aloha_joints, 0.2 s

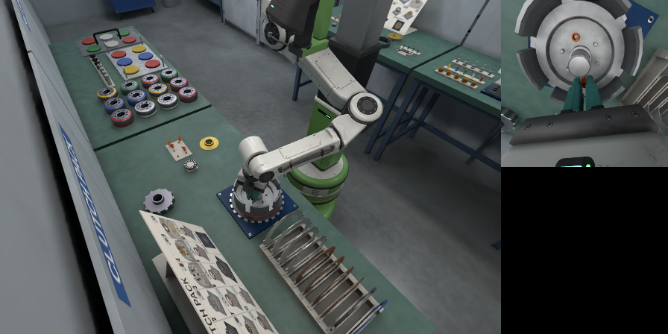R joints -98 72 109 108 -67 -79 -45, 618 239 949, 0 0 -100, -50 87 0, 11. Torso joints 576. Base. Camera 943 669 1721, -39 -53 -75, -81 58 1
[-1.705, 1.262, 1.895, 1.880, -1.172, -1.376, -0.788, 0.12, 0.576, 0.000, 0.000, 0.000]

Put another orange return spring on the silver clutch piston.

[-1.706, 1.247, 1.910, 1.867, -1.152, -1.363, -0.783, 0.00, 0.576, 0.000, 0.000, 0.000]
